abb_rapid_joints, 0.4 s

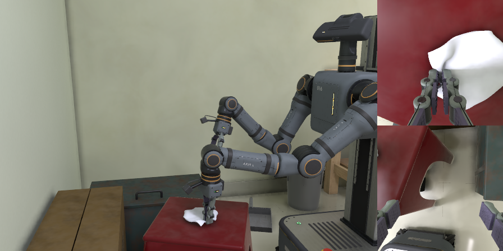R joints 19 7 116 19 -114 12, 520 -194 575, 34 19 -92, 0 -98 -20, 106. L joints 41 -8 60 -1 -98 24, 618 131 450, 4 -9 -100, 33 -94 10, 4. Torso joints 325. Camera 849 1175 1007, -16 -96 -21, -99 16 -2
T_ROB_R: MoveAbsJ [19.0,6.5,116.5,19.3,-113.9,12.2], vmax, fine, tool0;
T_ROB_R: g_MoveTo 105.9;
T_ROB_L: MoveAbsJ [41.2,-7.6,59.6,-0.6,-98.3,24.4], vmax, fine, tool0;
T_ROB_L: g_MoveTo 4.4;
Set_torso [325.5];

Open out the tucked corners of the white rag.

T_ROB_R: MoveAbsJ [19.0,6.6,116.6,19.4,-113.9,12.3], vmax, fine, tool0;
T_ROB_L: MoveAbsJ [44.5,-7.3,61.4,-0.1,-103.7,23.6], vmax, fine, tool0;
T_ROB_L: g_MoveTo 5.8;
